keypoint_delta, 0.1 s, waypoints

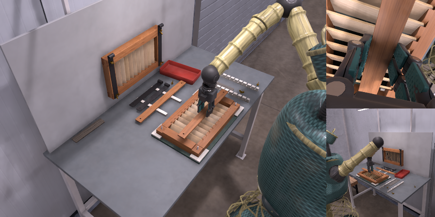R 217 1027 1067, -1 100 1, 79 1 -61, 39. Base. Camera 1127, 0 69 72, 100 0 0

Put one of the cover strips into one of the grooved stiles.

R561509454530500478470499524 B500500500
